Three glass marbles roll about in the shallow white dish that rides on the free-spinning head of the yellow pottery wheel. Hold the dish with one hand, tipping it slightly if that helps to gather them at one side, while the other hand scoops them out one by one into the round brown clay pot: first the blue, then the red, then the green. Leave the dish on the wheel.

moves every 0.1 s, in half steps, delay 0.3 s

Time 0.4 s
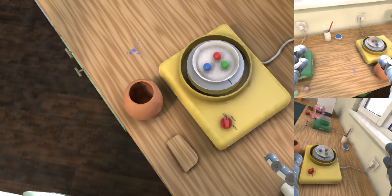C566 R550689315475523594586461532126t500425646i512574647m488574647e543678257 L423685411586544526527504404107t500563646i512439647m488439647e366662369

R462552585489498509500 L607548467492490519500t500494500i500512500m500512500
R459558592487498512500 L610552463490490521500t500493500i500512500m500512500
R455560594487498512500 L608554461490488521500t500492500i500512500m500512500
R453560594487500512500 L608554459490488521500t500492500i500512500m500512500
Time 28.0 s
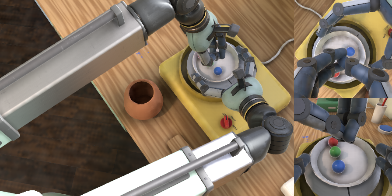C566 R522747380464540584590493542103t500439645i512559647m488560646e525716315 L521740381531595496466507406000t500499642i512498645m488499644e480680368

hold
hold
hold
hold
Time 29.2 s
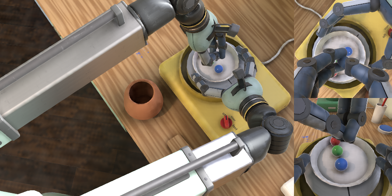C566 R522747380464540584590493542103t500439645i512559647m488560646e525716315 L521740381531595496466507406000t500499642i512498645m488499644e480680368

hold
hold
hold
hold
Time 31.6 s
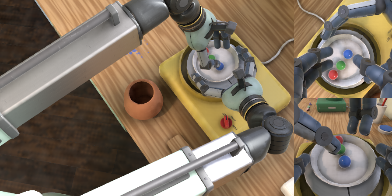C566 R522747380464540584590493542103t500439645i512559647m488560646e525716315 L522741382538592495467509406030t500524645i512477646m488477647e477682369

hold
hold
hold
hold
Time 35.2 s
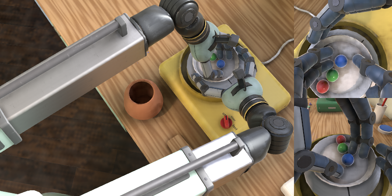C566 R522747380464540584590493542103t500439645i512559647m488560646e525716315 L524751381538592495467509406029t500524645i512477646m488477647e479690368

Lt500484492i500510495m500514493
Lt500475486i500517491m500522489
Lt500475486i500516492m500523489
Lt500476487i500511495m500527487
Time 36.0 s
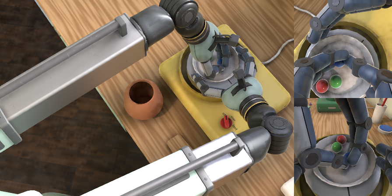C566 R522747380464540584590493542103t500439645i512559647m488560646e525716315 L524751381538592495467509406001t500509642i512501639m488481647e479690368

hold
L498488500t500481490i500504498m500532485
L498478502
L496462500
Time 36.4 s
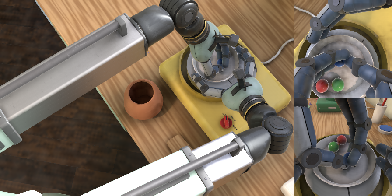C566 R522747380464540584590493542103t500439645i512559647m488560646e525716315 L524751381538592495467509406001t500510643i512502640m488481648e479690368

L496452500
L492448499
L488454497
L488470497
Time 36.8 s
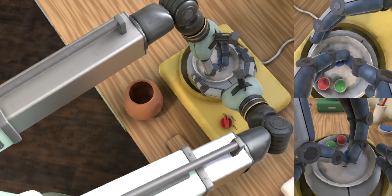C566 R522747380464540584590493542103t500439645i512559647m488560646e525716315 L524747381538592495467509406001t500510643i512502640m488481648e479686368

Lm500533484
hold
hold
hold
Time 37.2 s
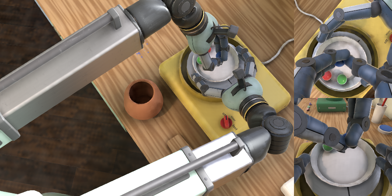C566 R522747380464540584590493542103t500439645i512559647m488560646e525716315 L522740380538592495467509406001t500510643i512502640m488481648e478682368

L483496496498498498500
L465496490495496495500
L439496479493494489500
L418496471492494485500t500482491m500533483
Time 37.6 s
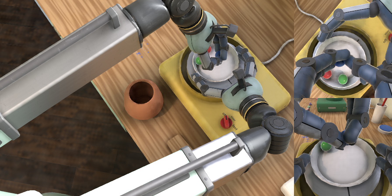C566 R522747380464540584590493542103t500439645i512559647m488560646e525716315 L522740380538592495467509406001t500510643i512502640m488481648e477681367

L397496466490492481500
L379496464487492479500
L367496464485490478500
L363500464485490476500
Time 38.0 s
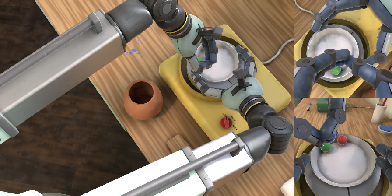C566 R522747380464540584590493542103t500439645i512559647m488560646e525716315 L513740377544590493470507405001t500510643i512502639m488481648e462683364

L373514467485490478500
L390530471488492481500
L415544476490494487500
L437552481493496491500
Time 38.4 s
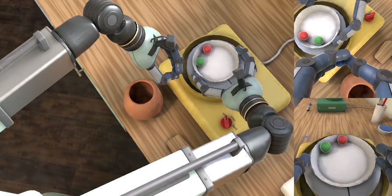C566 R522747380464540584590493542103t500439645i512559647m488560646e525716315 L489740370557581489477503403001t500510643i512502639m488482647e435687358

L456548485495498495500
L471540489t500482492
L483524494498498498500
hold
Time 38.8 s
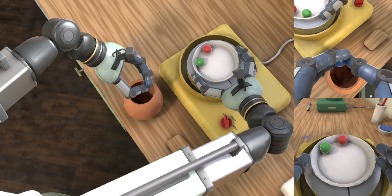C566 R522747380464540584590493542103t500439645i512559647m488560646e525716315 L478747366563577487480500402001t500510643i512502639m488482647e421695354

hold
Lt500483492i500502499m500532484
Lt500484493i500501500m500531485
Lt500485493m500530486
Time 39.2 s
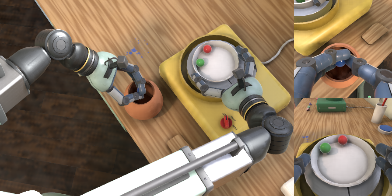C566 R522747380464540584590493542103t500439645i512559647m488560646e525716315 L475751365564576487481499402001t500511644i512503639m488482647e419698354

Lt500492497i500501500m500515494
Lt500499499i500500499m500499500
Lt500501500i500498500m500497500
Lt500503499i500496500m500496500
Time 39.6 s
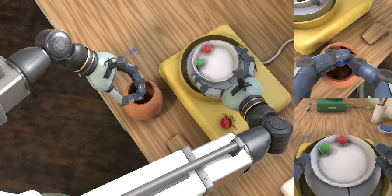C566 R522747380464540584590493542103t500439645i512559647m488560646e525716315 L475751365564576487481499402002t500512645i512502640m488483647e419698354

Lt500508500i500487503m500494499
Lt500510500i500483505
Lt500507500i500483505m500499499
Lt500503501i500488504m500503500
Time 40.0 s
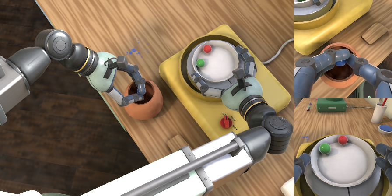C566 R522747380464540584590493542103t500439645i512559647m488560646e525716315 L475751365564576487481499402007t500514645i512500640m488479647e419698354

L502492502i500493503
L510480503i500496502
L523464505500498502500
L535450508500496504500i500498500
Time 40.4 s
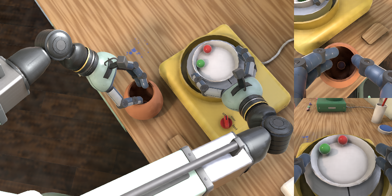C566 R522747380464540584590493542103t500439645i512559647m488560646e525716315 L475751365564576487481499402025t500522645i512483645m488477647e419698354

L556448515501494506500
L579454523501490508500
L602468526501488510500
L616482526501488512500
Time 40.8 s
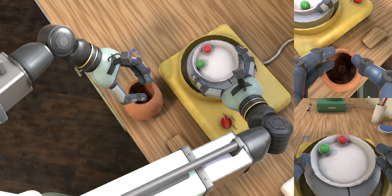C566 R522747380464540584590493542103t500439645i512559647m488560646e525716315 L480745366563577488482499402025t500522646i512480647m488479647e424692354

L622490526501486512500
L622496528501486512500
L618498530501486512500
L610498529501488512500
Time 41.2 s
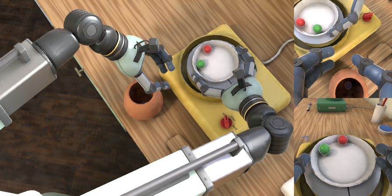C566 R522747380464540584590493542103t500439645i512559647m488560646e525716315 L496741370558581492488498401026t500522646i512479647m488479647e443687358

L598500527501490510500
L585502522501492508500
L569506518503494506500
L552508512502494504500
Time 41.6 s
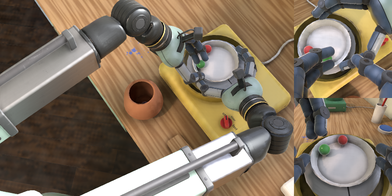C566 R522747380464540584590493542103t500439645i512559647m488560646e525716315 L515741375552585496496498400026t500522646i512479647m488479647e464685362

L533506508
L516504502500498500500
hold
hold
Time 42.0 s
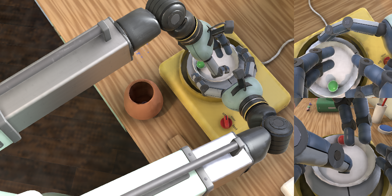C566 R522747380464540584590493542103t500439645i512559647m488560646e525716315 L526742378549587499500499400026t500522646i512479647m488479647e475686364

hold
hold
L498500500498494500500t500494500i500505500m500505500
L498500500494490501500
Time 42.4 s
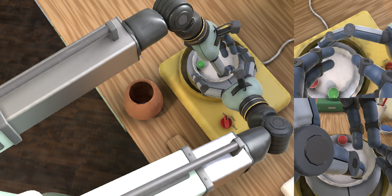C566 R522747380464540584590493542103t500439645i512559647m488560646e525716315 L528743378549587499500499400026t500522646i512479647m488479647e476686364

L500504498490484499500t500494500m500506500
L500504498488480499500t500494500i500505500m500506500
L500506498488478499500t500494500i500505500m500506500
L500506498488478499500t500494500i500505500m500506500
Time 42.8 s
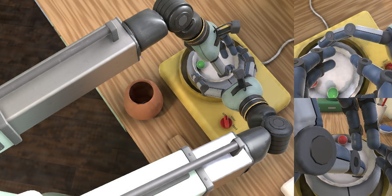C566 R522747380464540584590493542103t500439645i512559647m488560646e525716315 L528743378549587499504497400017t500517646i512483647m488483647e476686363

L498506500488478499500t500494500i500505500m500506500
L498506500486478500500t500494500i500505500m500506500
L498506500486476500500i500505500m500506500
L498506498486476500500i500505500
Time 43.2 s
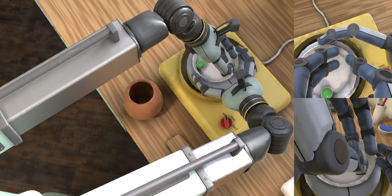C566 R522747380464540584590493542103t500439645i512559647m488560646e525716315 L528744378550587499516490402005t500511646i512488647m488489647e476688363

L500506498488476499500i500503500m500501500
L500508498488478499500t500492496i500505498m500506497
L500508498488480499500t500487493i500509496m500511495
L498508498488480499500t500480488i500515492m500517491
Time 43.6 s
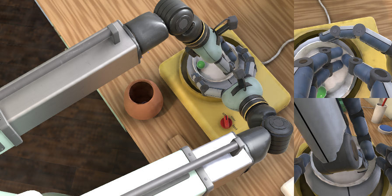C566 R522747380464540584590493542103t500439645i512559647m488560646e525716315 L528746377550587499529482406000t500506646i512493647m488495647e476689363

L498512498490484499500t500476484i500519489m500521488
L498518498492488501500t500478485i500517490m500519489
L498522498t500478485i500517490m500519489
L498520500m500519489
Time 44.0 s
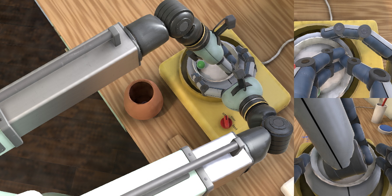C566 R522747380464540584590493542103t500439645i512559647m488560646e525716315 L528747377550587499540476412000t500501644i512497645m488497646e476690363

L498514500
hold
hold
Li500517491
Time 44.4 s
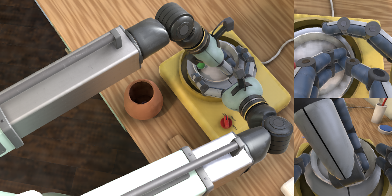C566 R522747380464540584590493542103t500439645i512559647m488560646e525716315 L528751376550587499543474414000t500499642i512497644m488499645e477693363

hold
hold
hold
hold
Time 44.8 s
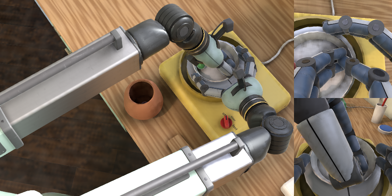C566 R522747380464540584590493542103t500439645i512559647m488560646e525716315 L528751377550587499543474414000t500499642i512497644m488499645e477693363

hold
hold
hold
hold
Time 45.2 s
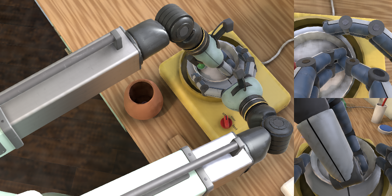C566 R522747380464540584590493542103t500439645i512559647m488560646e525716315 L528751377550587499543474414000t500499642i512498644m488499645e477693363

hold
hold
hold
hold
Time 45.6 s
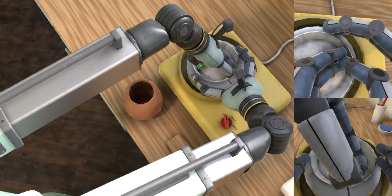C566 R522747380464540584590493542103t500439645i512559647m488560646e525716315 L528751377550587499543474414000t500499642i512498644m488499645e477693363

hold
hold
hold
hold
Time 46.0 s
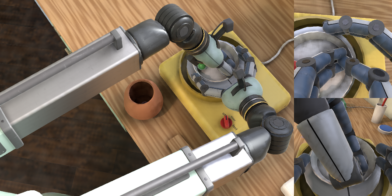C566 R522747380464540584590493542103t500439645i512559647m488560646e525716315 L528751377550587499543474414000t500499642i512498644m488499645e477693363

hold
hold
hold
hold
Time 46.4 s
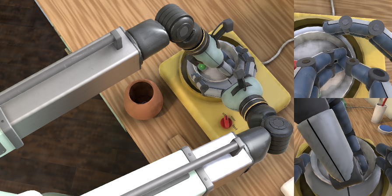C566 R522747380464540584590493542103t500439645i512559647m488560646e525716315 L528751377550587499543474414000t500499642i512498644m488499645e477693363

L498496500
L498482500
L498464502
L498448502
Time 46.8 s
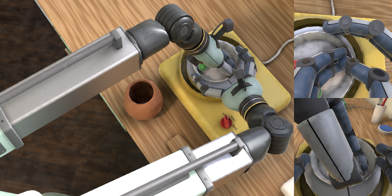C566 R522747380464540584590493542103t500439645i512559647m488560646e525716315 L528751377550587499543474414000t500499642i512497644m488499645e477693363

L498446502
L498460500
hold
hold
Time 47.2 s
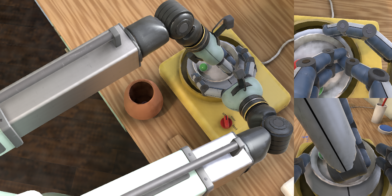C566 R522747380464540584590493542103t500439645i512559647m488560646e525716315 L528746377550587499543474414000t500499642i512497644m488499645e476688363

hold
hold
L495496505504498503500t500483488i500514492m500515491
L491494509511498507500t500498497i500501498m500500498
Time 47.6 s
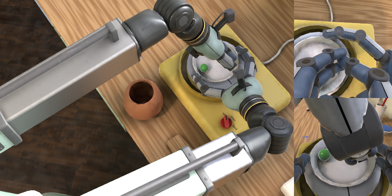C566 R522747380464540584590493542103t500439645i512559647m488560646e525716315 L528742377550587499543474414000t500499642i512497644m488499645e476686363

L483494512518498512500t500517502i500485501m500484501
L478494515522498517500t500524503i500482502m500483501
L472494519525498521500i500482502m500481502
L472492519527498523500
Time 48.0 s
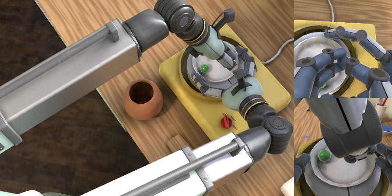C566 R522747380464540584590493542103t500439645i512559647m488560646e525716315 L527742378548588502545478413000t500501642i512496644m488497645e477685361

L474494519525498521500
L478494515522498517500
L483496512516498514500
L489496507513498510500
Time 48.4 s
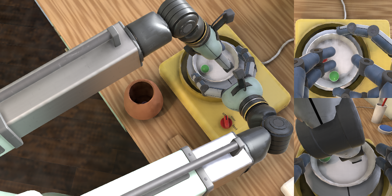C566 R522747380464540584590493542103t500439645i512559647m488560646e525716315 L522741381537592515547495412028t500523645i512478646m488479646e479682357

L493496505
hold
hold
hold
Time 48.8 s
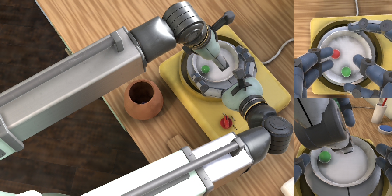C566 R522747380464540584590493542103t500439645i512559647m488560646e525716315 L519741383530592524548508412030t500524645i512477646m488477646e480682355

hold
hold
hold
hold
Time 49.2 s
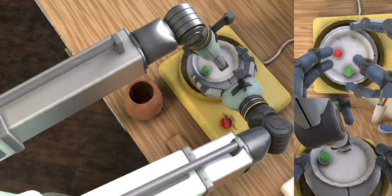C566 R522747380464540584590493542103t500439645i512559647m488560646e525716315 L519741384529592525548509413030t500524645i512477646m488477646e480682354

hold
hold
L499510506
L501524512500502500500
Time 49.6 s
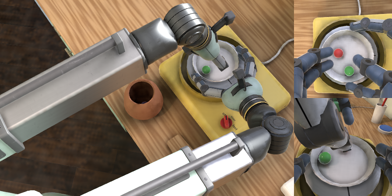C566 R522747380464540584590493542103t500439645i512559647m488560646e525716315 L519741384529592525548509413030t500524645i512477646m488477646e480682354

L504538514
L506542513
L505540509
L505532507
